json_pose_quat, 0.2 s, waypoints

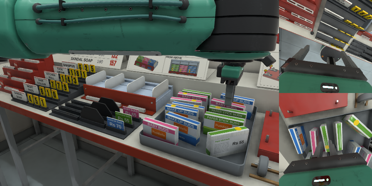R 485 -688 935, 1 1 -100, -97 23 -1, 22. L 557 248 1102, 0 0 -100, 0 -100 0, 110. Base. Camera -194 -627 1226, 87 32 -38, 33 -94 -5
{"right": {"position": [0.485, -0.688, 0.935], "rotation": [0.008, -0.622, 0.783, -0.002], "gripper": 0.022}, "left": {"position": [0.557, 0.248, 1.102], "rotation": [0.000, -1.000, 0.000, 0.001], "gripper": 0.110}, "base": [0.000, 0.000, 0.000]}

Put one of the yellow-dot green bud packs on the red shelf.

{"right": {"position": [0.486, -0.688, 0.923], "rotation": [0.008, -0.623, 0.782, -0.003]}}
